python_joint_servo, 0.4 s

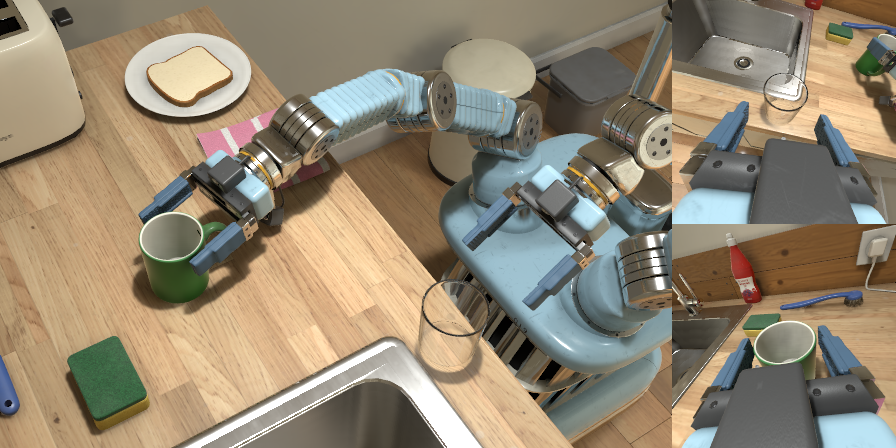R joints -22 50 12 27 -44 33 15, 808 -18 997, 96 23 -18, 23 -97 0, 91. L joints -26 -8 3 84 -44 61 29, 501 237 1026, 83 6 -55, 7 -100 0, 94. Torso joints 235. Camera 992 615 1813, -35 -53 -77, -85 52 3
right.servo_j([-0.384, 0.880, 0.216, 0.473, -0.773, 0.575, 0.258])
right.gripper.move(0.091)
left.servo_j([-0.450, -0.132, 0.055, 1.468, -0.773, 1.070, 0.505])
left.gripper.move(0.094)
torso.move(0.235)

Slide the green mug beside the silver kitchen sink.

right.servo_j([-0.386, 0.877, 0.213, 0.479, -0.775, 0.572, 0.263])
right.gripper.move(0.066)
